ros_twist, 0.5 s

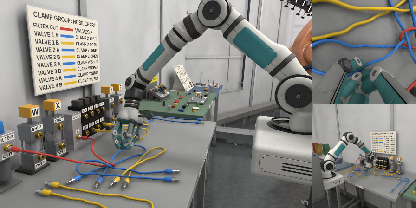R 618 81 39, -6 47 -88, 91 40 14, 15, tips 0 -10 147, -20 7 93, 15 22 147, -7 8 147, 12 4 124. Base. Camera 159 806 393, 40 -89 -22, -91 -41 1

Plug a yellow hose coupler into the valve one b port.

twist: {linear: {x: -0.045, y: -0.061, z: 0.017}, angular: {x: 0.00, y: 0.00, z: -0.27}}
gripper: {position: 0.000}
thumb: {thumb_x: 0.000, thumb_y: 0.000, thumb_z: 0.000}
index: {index_x: 0.000, index_y: 0.000, index_z: 0.000}
middle: {middle_x: 0.000, middle_y: 0.000, middle_z: 0.000}
ring: {ring_x: 0.000, ring_y: 0.000, ring_z: 0.000}
little: {little_x: 0.000, little_y: 0.000, little_z: 0.000}
cmd_vel: {linear: {x: 0.000, y: 0.000}, angular: {z: 0.000}}
